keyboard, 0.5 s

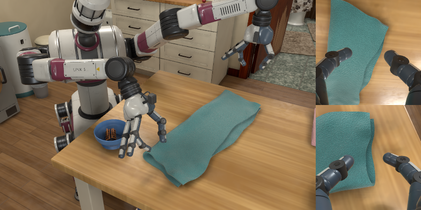R -9 558 643, 42 76 -49, -71 -7 -70, 41, tips 0 -30 145, 23 102 129, 0 29 147, -23 102 129. L 344 462 962, 0 100 0, 88 0 -47, 45, tips 0 32 145, 23 -103 129, 0 -31 146, -23 -103 129. Camera 643, 0 56 83, 100 0 0

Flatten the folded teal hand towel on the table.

R> a16 r62 s3 z5 L> x1
